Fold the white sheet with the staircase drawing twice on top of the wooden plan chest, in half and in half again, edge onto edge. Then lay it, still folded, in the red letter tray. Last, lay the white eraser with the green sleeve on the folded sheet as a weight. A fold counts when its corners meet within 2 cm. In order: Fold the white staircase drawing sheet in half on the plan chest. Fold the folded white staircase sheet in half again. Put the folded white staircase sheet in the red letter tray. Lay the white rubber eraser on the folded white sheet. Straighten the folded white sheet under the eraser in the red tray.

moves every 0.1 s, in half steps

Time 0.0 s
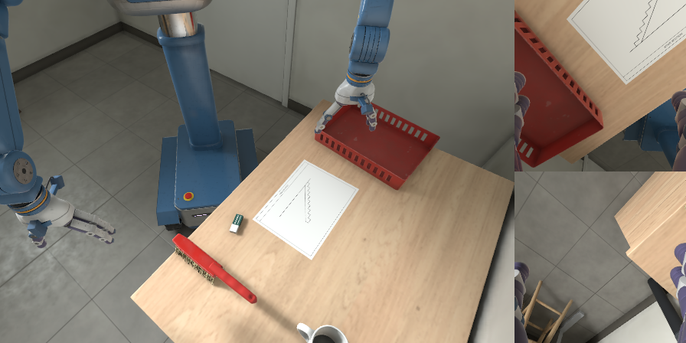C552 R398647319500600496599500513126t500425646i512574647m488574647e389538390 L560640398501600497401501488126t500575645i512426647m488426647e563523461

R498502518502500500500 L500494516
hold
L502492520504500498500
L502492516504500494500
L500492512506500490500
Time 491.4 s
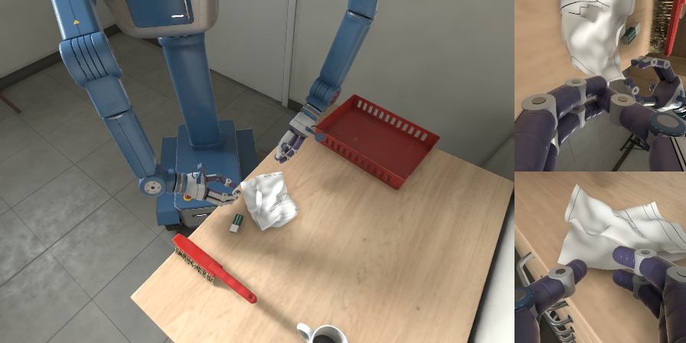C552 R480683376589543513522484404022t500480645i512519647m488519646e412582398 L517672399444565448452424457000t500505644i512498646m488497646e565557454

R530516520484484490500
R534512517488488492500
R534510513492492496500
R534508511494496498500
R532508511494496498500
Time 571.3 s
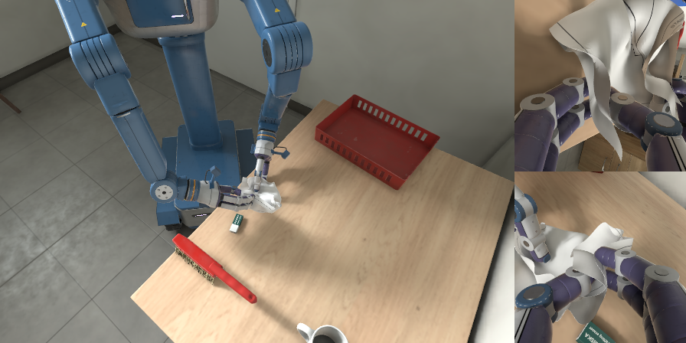C552 R492677364592540507525458413000t500494646i512504647m488505647e415584400 L499690383482550415486414452000t500507647i512495648m488495648e516583409

R498490512482492498500 L498504502496506488500
R500492510
hold
hold
R500496506514506500500 L500494506504496508500
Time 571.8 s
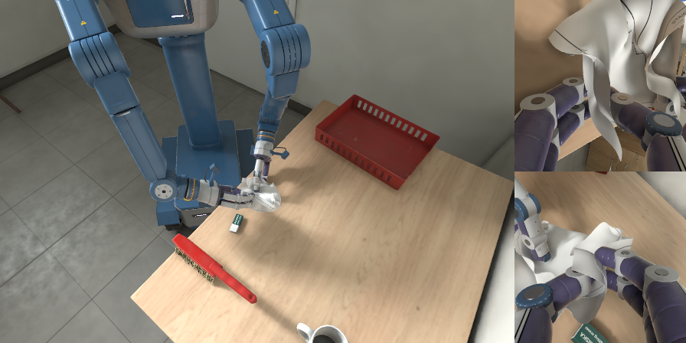C552 R492677364592540507526454415000t500494646i512503647m488505647e415583400 L499690383482550415482414453000t500507647i512495648m488495648e515584409

R500498504528514500500 L502492510506492518500
R500498502534518501500 L504490512506490524500
R500498502534518501500 L506490512506490524500
R502500504534516501500 L506490512506488524500
R502500504534516501500 L504490512506488524500
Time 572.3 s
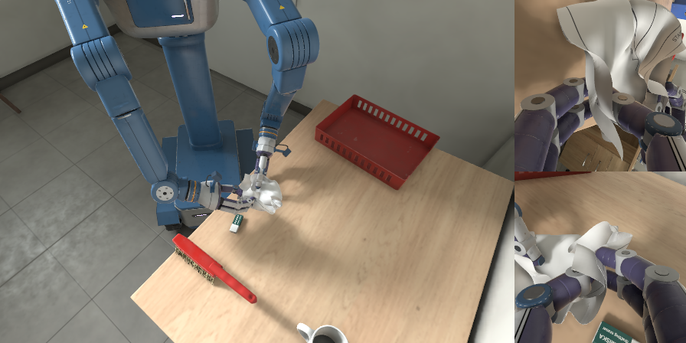C552 R492678363592539505514480403000t500494646i512504647m488505647e415586400 L500688385480551416504415447000t500507647i512495648m488495648e519582410

R500500506534518501500 L504490512506488524500
R500500508534516501500 L504492512508490522500
R500502510534514499500 L504494512508490522500
R500504508536516499500 L504492512508488524500
R500504510536516501500 L504492512508488522500
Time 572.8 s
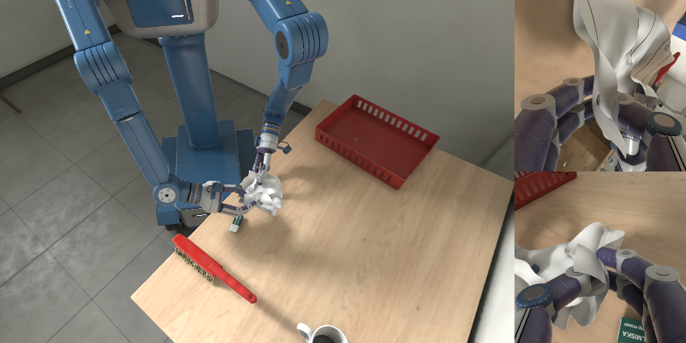C552 R493681363592539504497516401000t500494646i512504647m488504646e414589401 L501686387478553418530424443000t500507647i512495648m488495648e523580411

R500502510532514501500 L504492512506490520500
R498498512520508500500 L502496508504494514500
hold
R496492510500500500500
L500498504
R498490510
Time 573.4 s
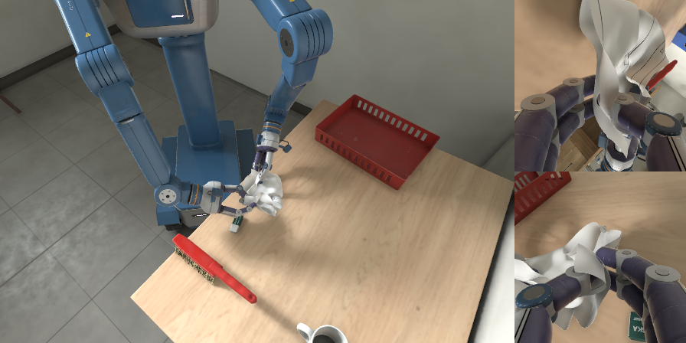C552 R493683363592539504492528404000t500494646i512504647m488504646e414591402 L501685388476553419538428442000t500507647i512495648m488495648e526579412

Lt500485493m500511495
L500498504t500495496i500502497m500501497
L500498506t500514498i500485499m500484499
L500496506t500525499i500476499m500473500
L502496506t500527499i500477500m500473500
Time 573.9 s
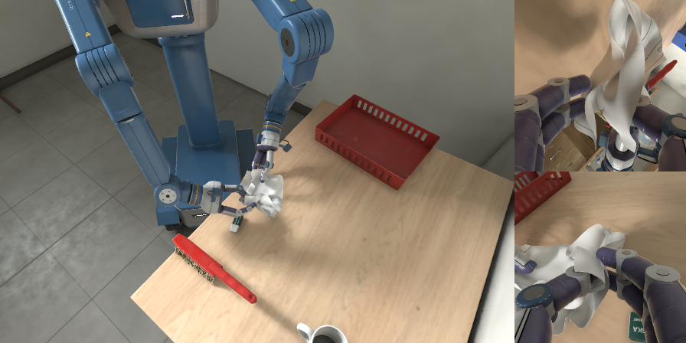C552 R493682363592539504492528404000t500494646i512504647m488504646e414591401 L501685389477553419538428442028t500523646i512479647m488478647e526578412

L502496508t500518500i500482500
L502494510t500508500
L504492516t500502500
L506490522m500499500
L509486534
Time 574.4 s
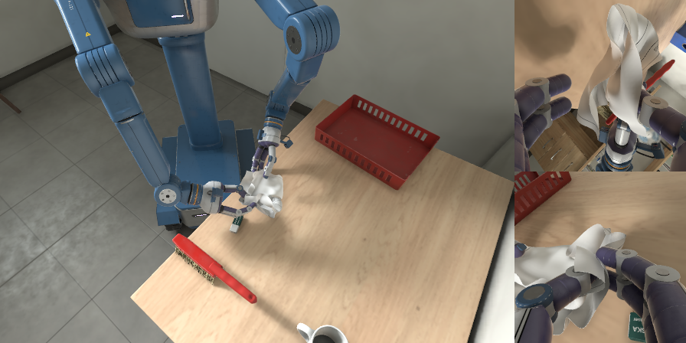C552 R493682363592539504492528404000t500494646i512504647m488504646e414591401 L503683392477553419538428442051t500535646i512466647m488466646e529578414

L511480540
L513476546504502496500
L515472548510504490500
L515466544514506486500
L511466536516506488500
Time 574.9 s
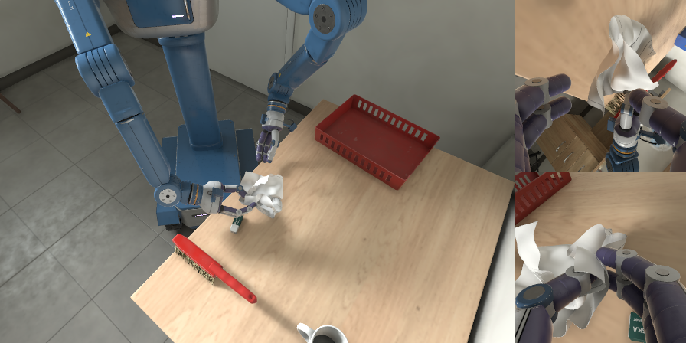C552 R493682363592539504493528404000t500494646i512504647m488504646e414591401 L506677402479560423532430437052t500535645i512466647m488466646e544571423

L504478524512504494500
hold
hold
hold
hold
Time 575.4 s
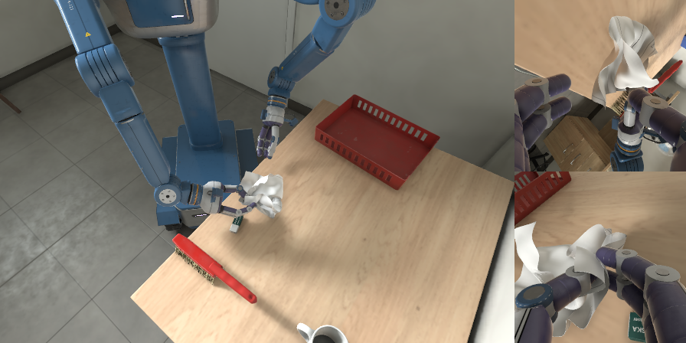C552 R493682363592539504492528404000t500494646i512504647m488504646e414591401 L506675405479565427529432432052t500535645i512466647m488466646e549566429

hold
L502498504492528470500
L502498504481554438500
L502498504477564426500
L500498504479566424500
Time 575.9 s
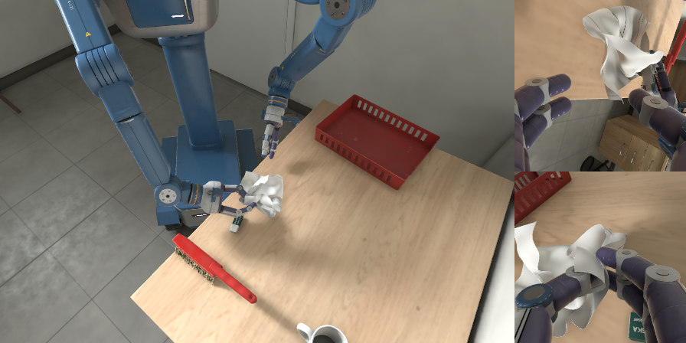C552 R493682363592539504492528404000t500494646i512504647m488504646e414591401 L506675405479564426473424441052t500535645i512466647m488466646e550566429

L500498502479564426500
L500498504477566424500
L500500504477566424500
L502500504479564426500
L502498504479564426500
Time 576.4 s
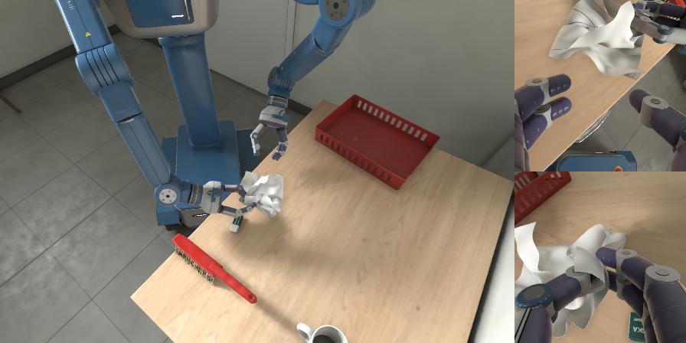C552 R493682363592539504492528404000t500494646i512504647m488504646e414591401 L506675405479564426408461492052t500535645i512466647m488466646e549566428

L500498504479564426500
L500498504479566426500
L500498504479566426500
L502498504479566426500
L502498504479560432500
